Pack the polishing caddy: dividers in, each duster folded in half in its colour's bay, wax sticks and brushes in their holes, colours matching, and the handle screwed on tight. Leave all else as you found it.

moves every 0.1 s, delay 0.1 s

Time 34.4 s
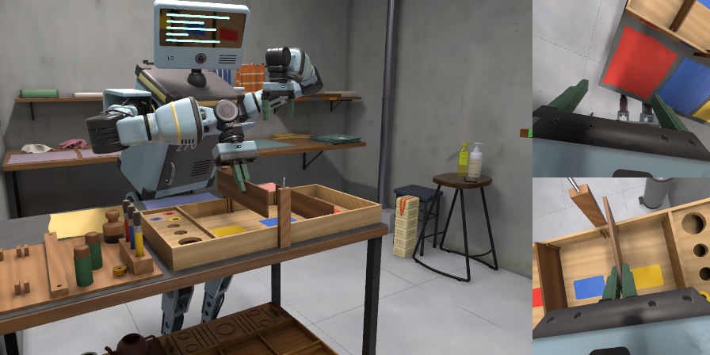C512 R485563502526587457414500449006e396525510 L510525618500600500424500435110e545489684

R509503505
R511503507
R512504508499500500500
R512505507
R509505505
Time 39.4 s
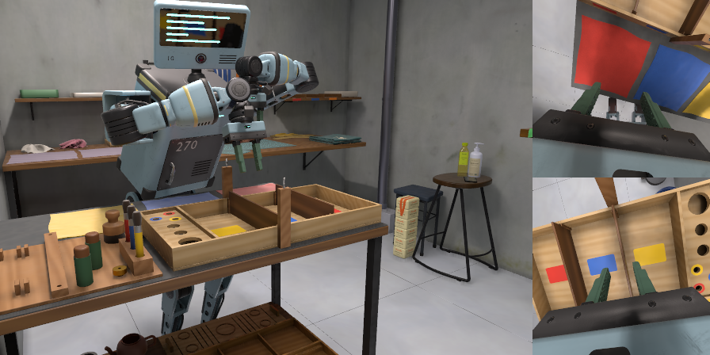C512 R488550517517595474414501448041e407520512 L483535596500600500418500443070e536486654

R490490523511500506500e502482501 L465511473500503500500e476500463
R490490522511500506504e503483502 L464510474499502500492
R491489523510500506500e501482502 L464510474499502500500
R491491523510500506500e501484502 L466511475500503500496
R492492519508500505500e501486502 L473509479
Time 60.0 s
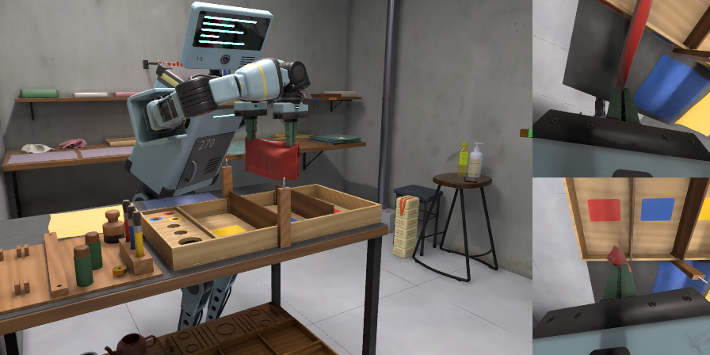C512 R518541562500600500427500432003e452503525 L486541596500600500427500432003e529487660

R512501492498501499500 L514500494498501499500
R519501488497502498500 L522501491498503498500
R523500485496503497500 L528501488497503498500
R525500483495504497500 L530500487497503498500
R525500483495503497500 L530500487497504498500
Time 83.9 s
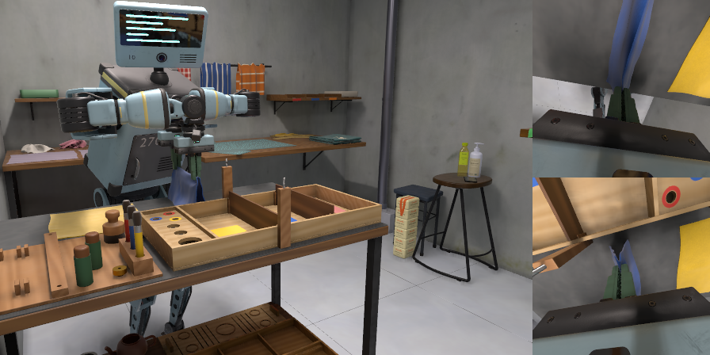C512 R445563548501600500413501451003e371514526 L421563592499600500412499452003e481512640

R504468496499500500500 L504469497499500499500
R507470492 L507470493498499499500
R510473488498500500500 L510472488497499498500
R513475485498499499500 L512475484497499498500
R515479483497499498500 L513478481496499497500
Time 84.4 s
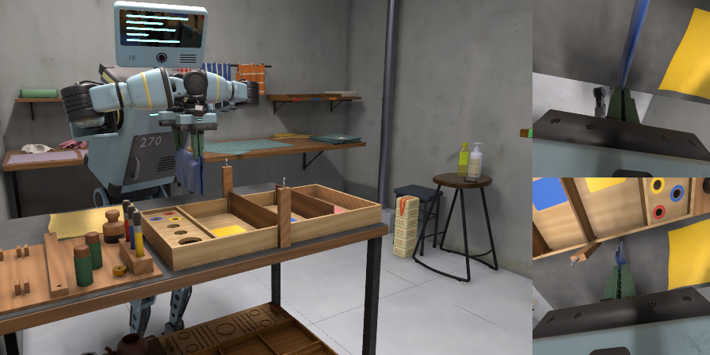C512 R449546544501600498413500451003e374506528 L425547588502600496413500451003e480503641

R517487478497500498500 L516486477495500497500
R519494475497500499500 L519494474495500497500
R520498473497499499500 L521499473495499497500
R520499473497499498500 L521500473494499497500
R520499473497500498500 L519501474494500497500
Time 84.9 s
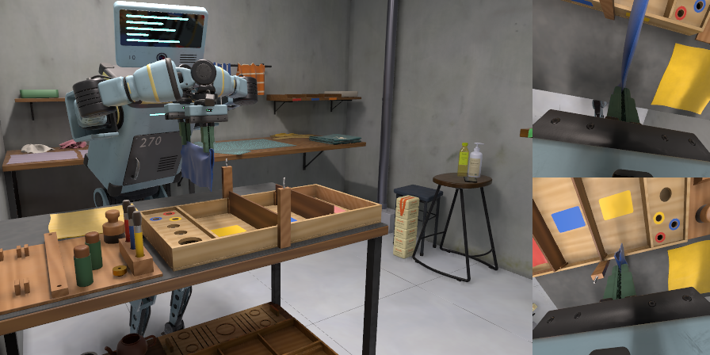C512 R459541532503600494414500450003e381503531 L435542574507599488413500450003e479499640

R520500473497500498500 L518501475495500497500
R520501474497499498500 L518500474495499497500
R520501474496499498500 L518500474494499497500
R517500479 L514500478495500497500
R512500486498500499500 L510500485497500498500
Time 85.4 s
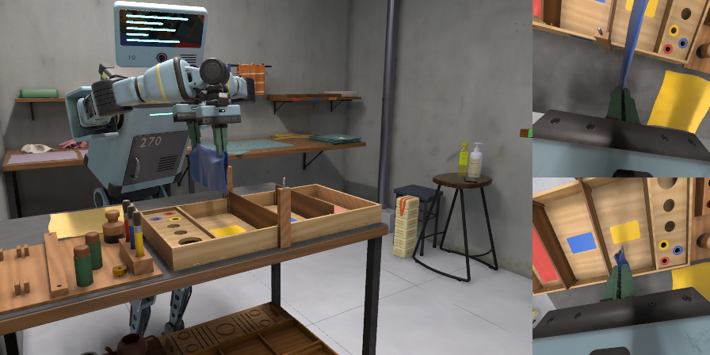C512 R470541517506599489414500449003e391502537 L445542560512597478414499449003e477500639

R506500493 L505500492
R502500498499500499500
hold
hold
R500500499
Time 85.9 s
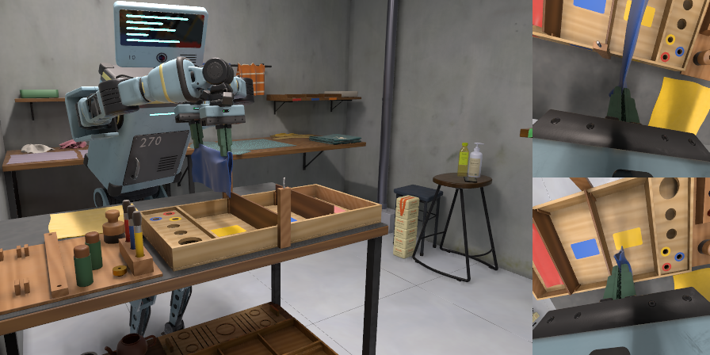C512 R472541515507599488414500449003e395502540 L447542557513596477414500450003e475500638

hold
hold
hold
hold
R500500500
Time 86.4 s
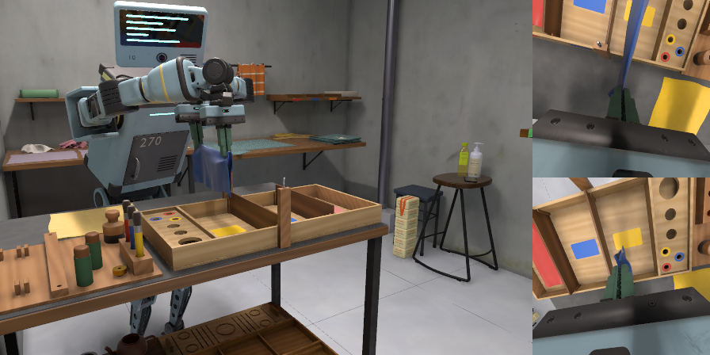C512 R472541515507599488414500449003e395502540 L447542557513596477414500450003e475500638

hold
hold
hold
hold
B506498500
B518494500
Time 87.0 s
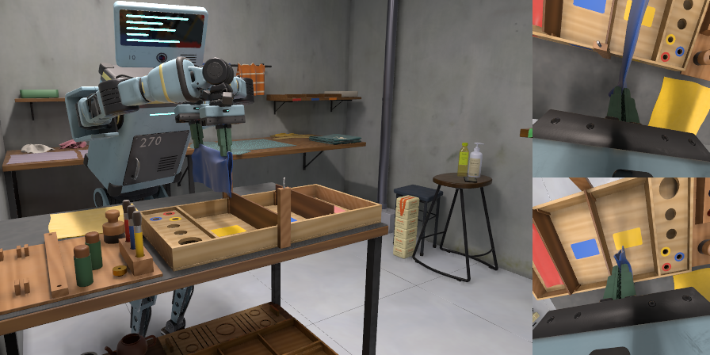C512 R472541515507599488414500449003e395502540 L447542557513596477414500450003e475500638

B532488501
B543484501
B549482501
B549482501
B542484501
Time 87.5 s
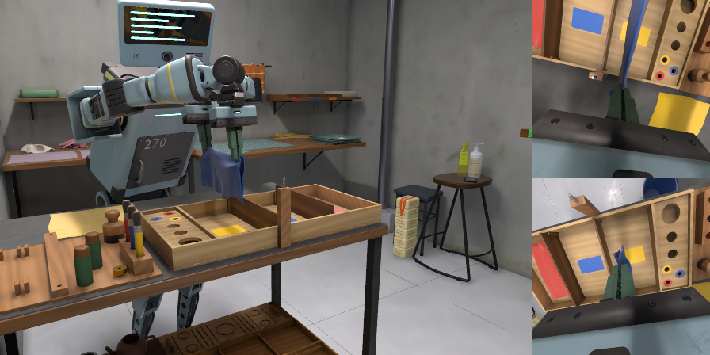C512 R482541498507599488414500449003e404502523 L457542541513596477414500449003e485500621

B530489500
B515494500
B504501500
B502510500
B505519500
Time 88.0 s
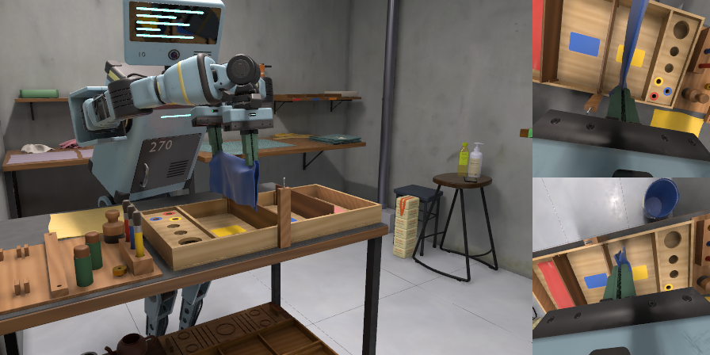C512 R490542485507599488414500449003e413502510 L465542528513596477414500449003e493500609

B509525500
B511528500
B511527500
B509522500
B506514500
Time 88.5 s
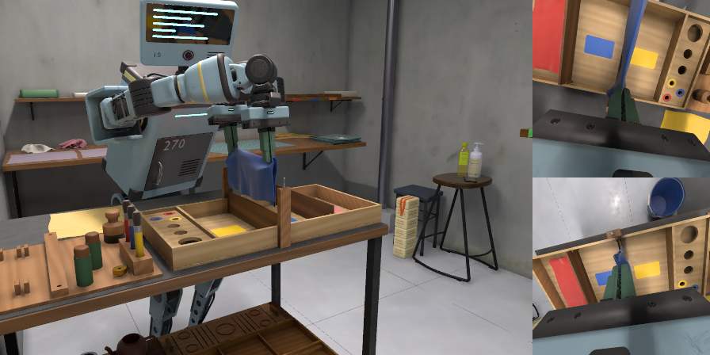C512 R502541493507599488414500449003e424502518 L477542536513596477414499449003e505500616

hold
hold
hold
hold
hold
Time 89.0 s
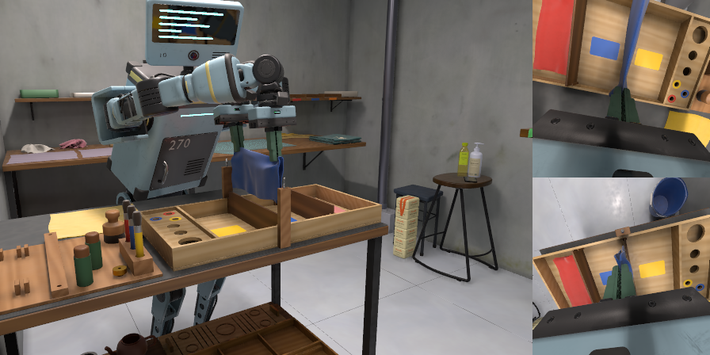C512 R505541495507599488414500449003e427502519 L479542537513596477414500449003e508500618

hold
hold
hold
L500500500
hold
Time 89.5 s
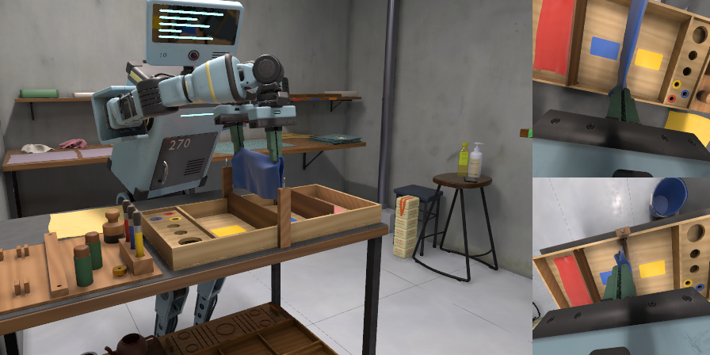C512 R505541495507599488414500449003e427502519 L480542537513596477414500449003e508500618

R500500500
hold
hold
hold
hold
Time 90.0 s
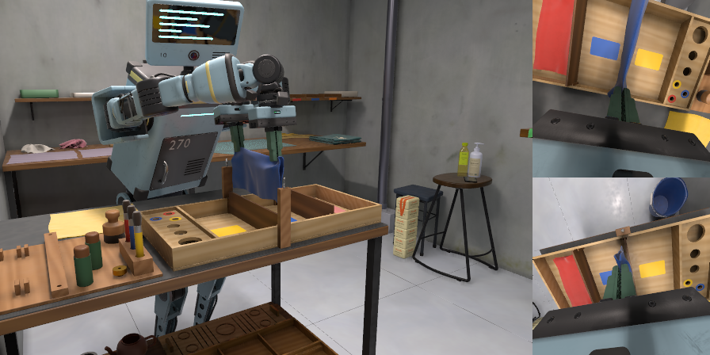C512 R505541495507599488414500449003e427502519 L480542537513596477414500449003e508500618

hold
hold
hold
hold
hold
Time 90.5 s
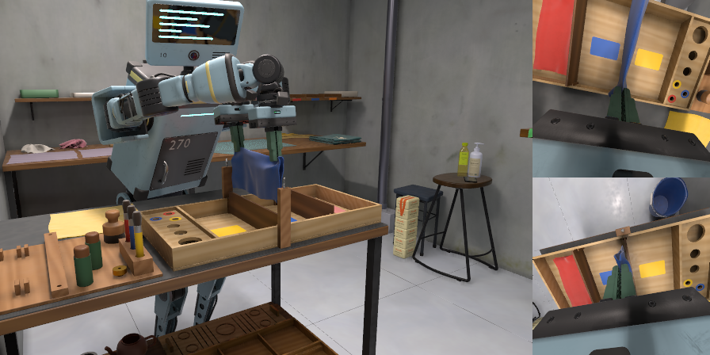C512 R505541495507599488414500449003e427502519 L480542537513596477414500449003e508500618

hold
hold
hold
hold
hold
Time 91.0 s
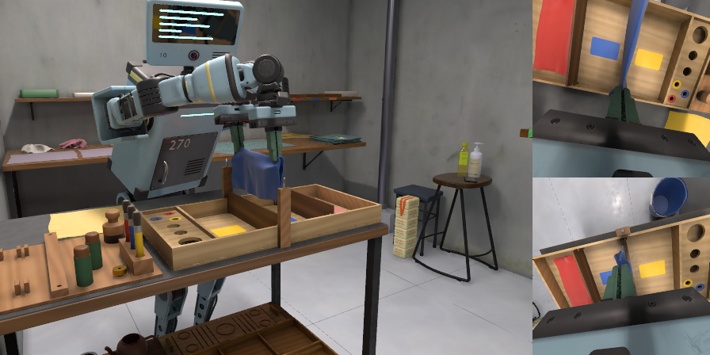C512 R505541495507599488414500449003e427502519 L480542537513596477414500449003e508500618

hold
hold
hold
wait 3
R501503501 L501503501
R502507502 L502507502
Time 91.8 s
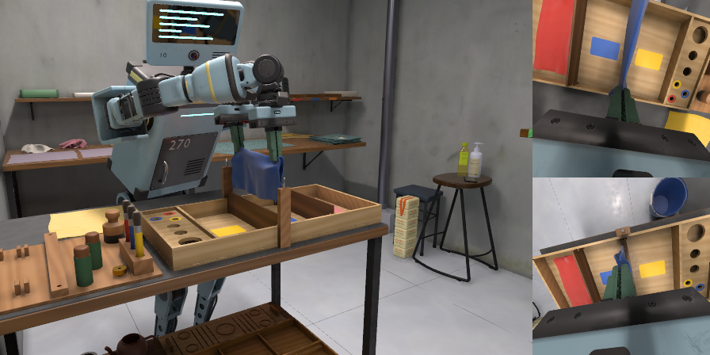C512 R505541495507599488414500449003e427502519 L480542537513596477414500449003e508500618

R504512502 L504511503501500500500
R504514503 L504513503
R502516502 L502515502501500500500
R500517501 L500516501
R500517500 L499516500501500501500
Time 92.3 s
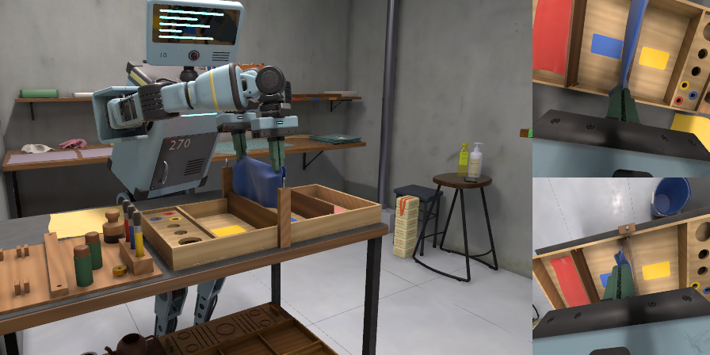C512 R506548496507599488414500449003e428505519 L481549539513597478414500449003e510503618

R500516499 L500516500
R500516499 L500516500
R500516500 L500517500501500500500
R500516500 L500516501
R501516500499500499500 L501516502501500500500
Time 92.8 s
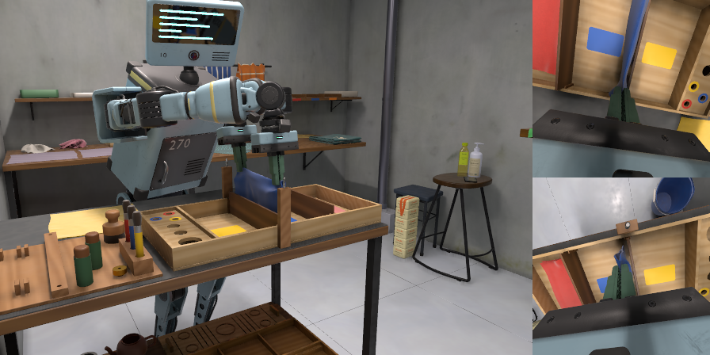C512 R506557496507599488414500449003e427510518 L481558538512597479414500449003e510508618

R503516502498500499500 L503516503501499501500
R505515503 L505515503501499501500
R507514504499500499500 L507513504501500500500
R509513504498500499500 L508512506
R510512505 L509512506501500500500
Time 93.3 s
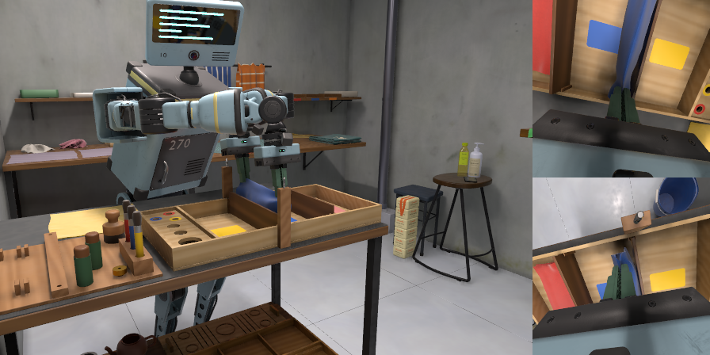C512 R509566497509599486414500449003e428514518 L483566540511598481414500449003e512512619

R510512506498500499500 L510512505
R510512505 L510512505
R510512505499500499500 L509511505
R510512505498500499500 L510511505501500501500
R510511505 L510511505
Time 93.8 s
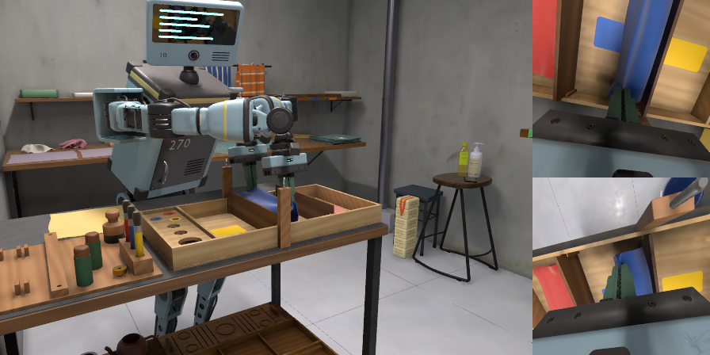C512 R514572501510598483414500449003e432518521 L489572543511598482414500449003e516516622

R506506503499500499500 L506507503
L502502501
hold
hold
hold
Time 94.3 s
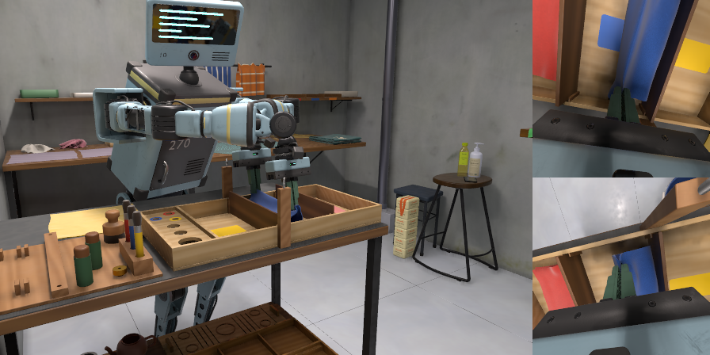C512 R516575502511598482414500449003e434519523 L491575544510598482414500449003e518518624

hold
hold
hold
hold
R503501501 L503501502
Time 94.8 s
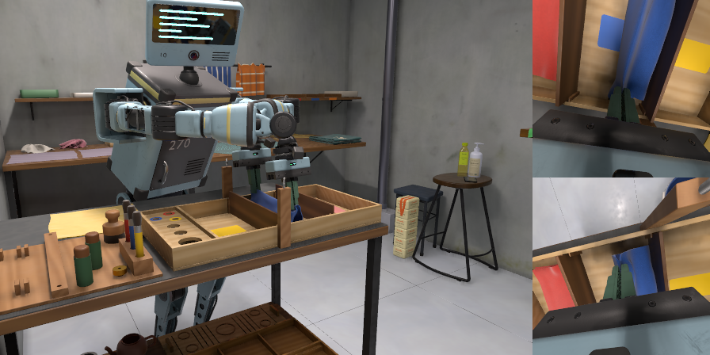C512 R516575502511598482414500449003e434519523 L491575544510598482414500449003e518518624

R507502503499500500500 L507502503
R511503506498500499500 L511503505501500500500
R513503507498500499500 L514504507
R514504509498500499500 L515505509
R514504509498500499500 L514504509
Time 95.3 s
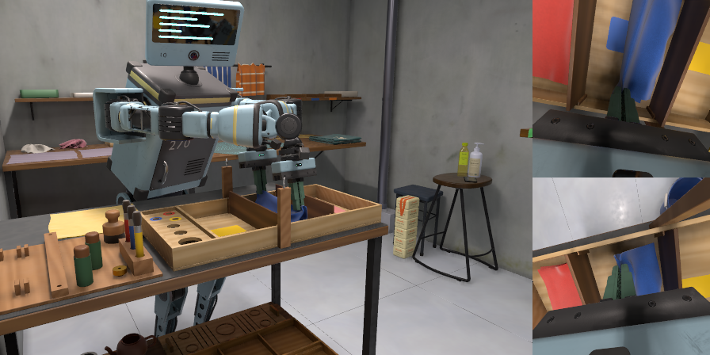C512 R521576504512597480414500449003e438520526 L496576547510598483414500449003e520518626

R511503506498500499500 L512503507501500500500
R508502503 L508502505
R504501501
hold
R500500500 L500500500
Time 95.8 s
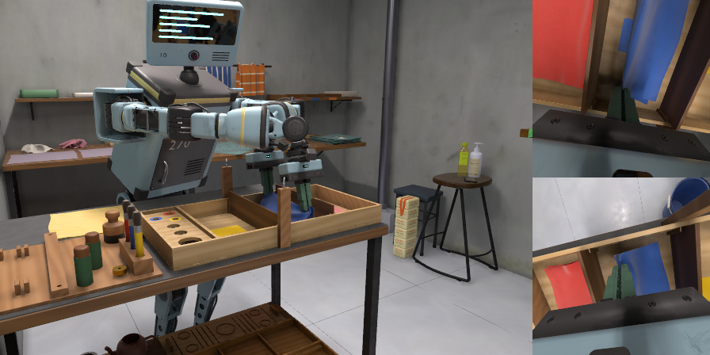C512 R526577507513597478414500449003e442521532 L500577550510598484414500449003e523519630

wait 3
R502502501499500499500 L502502501
R504505501 L503505502
R506508503 L505508504
R508509504499500499500 L507510505
R508510504498500499500 L507510505
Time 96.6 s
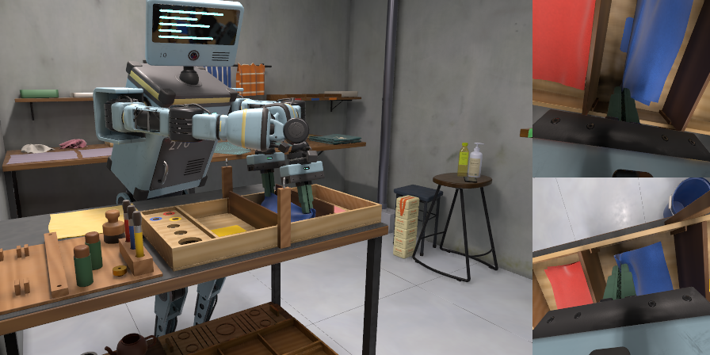C512 R527579508514596477414500449003e444522533 L502579550510598484414500449003e524520631

R507510504498500499500 L506510504
R506511503 L505511503
R504512501 L504512502
R502511501 L503510501
R501508500 L501507501
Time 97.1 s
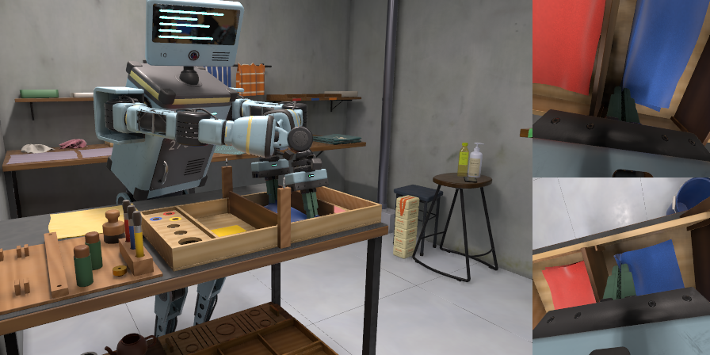C512 R530585510515596475414500449003e447525538 L505586552510598484414500449003e526523633

L500504501
hold
hold
hold
R500500500500500500514 L500500500500500500514
R501500500500500500511 L500500500500500500511
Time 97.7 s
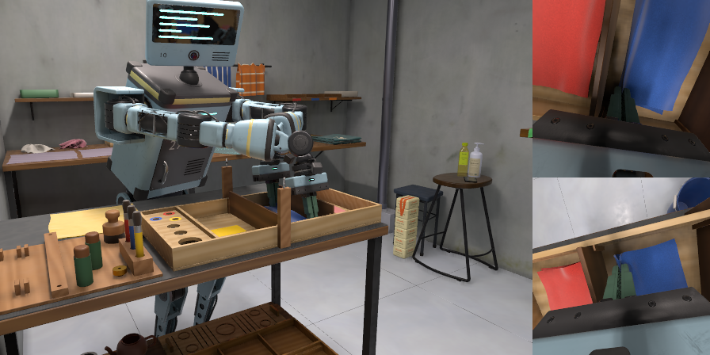C512 R531587510515596475414500449003e447526539 L505588553510598484414500449003e526524634

hold
R500500501500499500497 L500500500500500500497
R499500500499500500493
hold
R500500500500500500509
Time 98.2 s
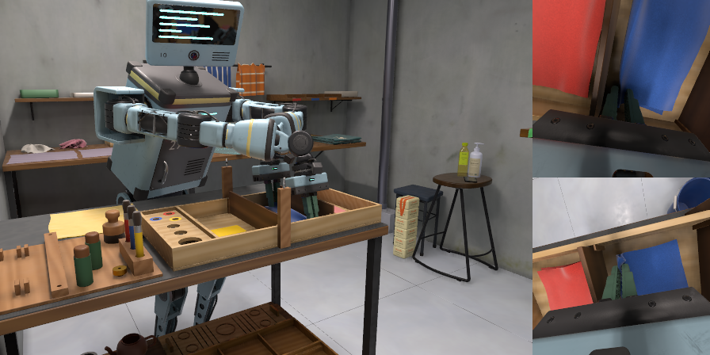C512 R531587510515596474414500449005e447526539 L505588553510598484414500449013e526524634

hold
hold
hold
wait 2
R502495501 L502495501
R503490502499500499500 L503489501499500500500
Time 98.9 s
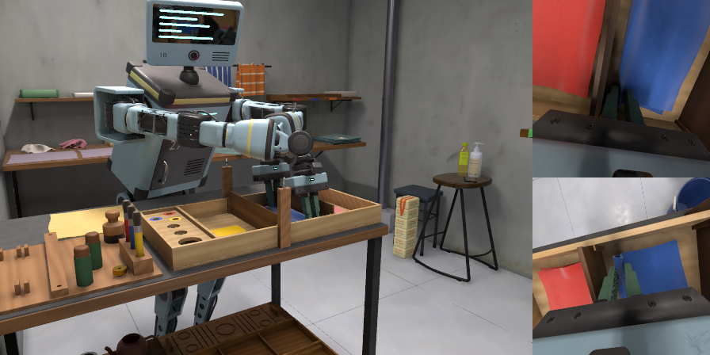C512 R531587510515596474414500449014e447526538 L505588553510598484414500449013e526524634

R503483502 L502482501
R500478500499500500504 L499478501499500499506
R499475499 L498475500
R498476499 L498475500500500500500
R497476500501500500500 L497476500501500501500
